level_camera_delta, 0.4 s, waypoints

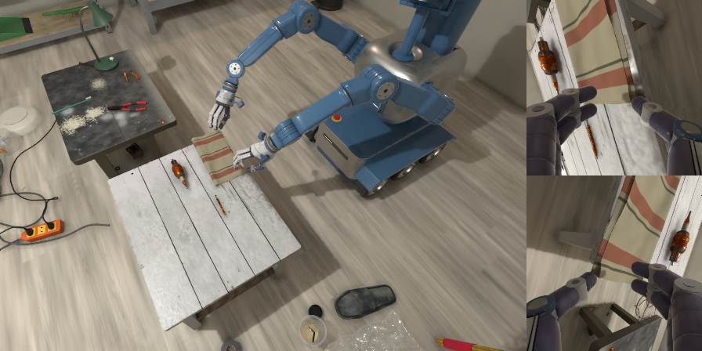R -181 889 859, -34 74 -58, -37 -68 -64, 39, tips 0 -29 146, 12 28 147, -12 27 147. L -66 889 647, -67 74 -6, 74 67 7, 40, tips 0 29 146, 12 -28 146, -12 -28 147. Camera 1266, 1 83 56, 100 -1 0

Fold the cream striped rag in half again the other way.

R497494524504506505508t500496500i500504500m500504500 L535481499500500500508t500504500i500498500m500498500
